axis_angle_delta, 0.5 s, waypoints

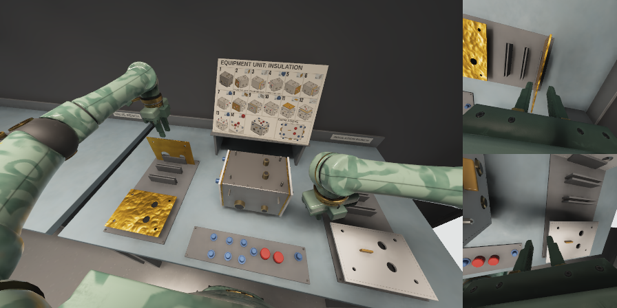R 363 -218 133, 7 -31 -95, 29 -91 31, 28. L 581 374 189, 1 0 -100, 100 0 1, 30. Base. Camera 128 14 574, 69 12 -71, 18 -98 0

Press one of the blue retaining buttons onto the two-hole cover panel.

right position: -5.5 -0.6 -3.3; rotation: -0.17 -0.43 -0.89 43.8
left position: 0.0 0.0 0.0
base: 0.0 0.0 0.0
